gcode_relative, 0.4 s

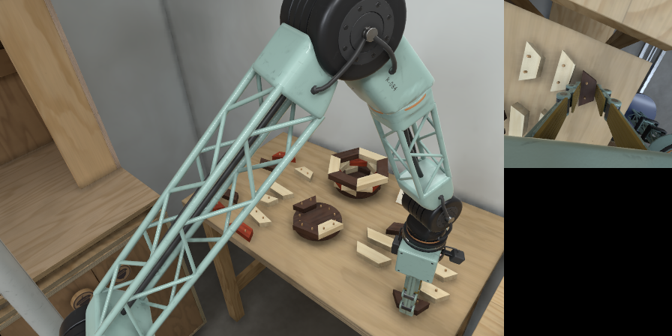R 655 -281 30, 0 0 -100, -98 -21 0, 39. Base. Camera 44 -459 927, 52 62 -60, 70 -71 -13

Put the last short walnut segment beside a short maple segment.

G91 G1 X0.0 Y0.0 Z17.2 A0.0 B0.0 C0.0 S27.9
